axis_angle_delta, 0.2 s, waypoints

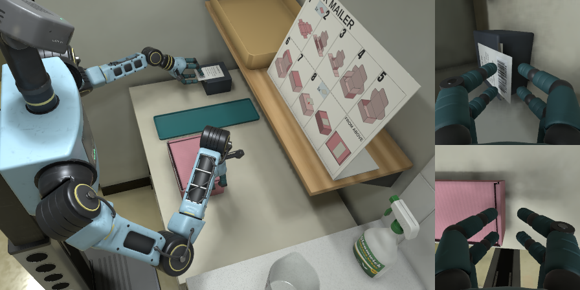R 441 -52 943, 5 10 -99, 0 -99 -10, 24, tips 19 -20 131, 19 20 131, -19 20 131, -19 -20 131. L 553 506 880, 82 0 -58, -58 0 -82, 26, tips 18 21 131, 19 -21 131, -19 -21 131, -19 21 131. Base. Camera 201 -649 1906, 24 58 -78, 95 -32 6

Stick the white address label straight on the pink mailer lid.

right position: 0.0 0.0 0.0; rotation: -0.03 1.00 -0.08 0.1; index: 0.0 0.0 0.0; ring: 0.0 -0.1 0.0
left position: 1.1 0.0 0.1; rotation: 0.33 -0.68 -0.65 0.4; gripper: 1.8; thumb: 0.0 -0.5 0.0; index: 0.0 0.5 0.0; middle: 0.0 0.5 0.0; ring: 0.0 -0.6 0.0
base: 0.0 0.0 0.0
